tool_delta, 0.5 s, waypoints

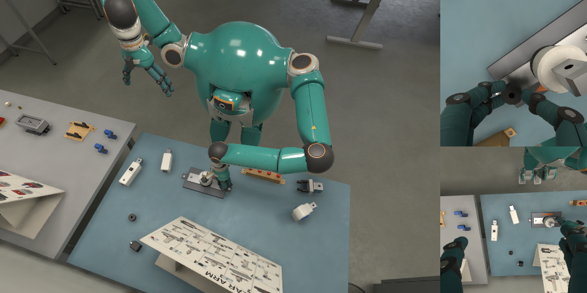R -238 540 561, 0 100 0, 96 0 -28, 126, tips 0 -75 146, 12 74 147, -12 74 147. L -11 912 388, 1 100 -2, -58 3 81, 19, tips 0 18 144, 12 -18 146, -12 -19 146. Base. Camera 967, -1 85 52, 100 1 0

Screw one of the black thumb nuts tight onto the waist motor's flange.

R500500500 L501501512502500500486t500474487i500523490m500525489 B500500500
